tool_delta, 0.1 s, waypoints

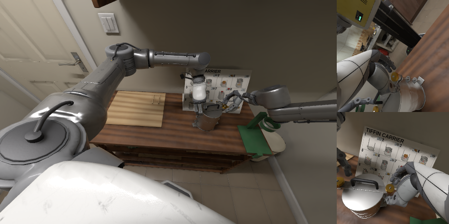R 333 483 433, -34 94 4, 14 1 99, 47, tips 13 19 134, 26 82 135, 7 82 135, -11 44 71. L 176 483 413, 34 94 -6, 16 0 99, 46, tips 13 -19 134, 26 -82 135, 7 -82 135, -11 -44 71. Base. Head 25 51. Camera 658, 0 78 63, 100 0 0

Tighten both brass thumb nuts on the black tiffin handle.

R501500500498500502503t500498500i500502500m499502500r500500499 L500500500500500499503t500502500i499499500m500498500r500500499 B501500500 E499499
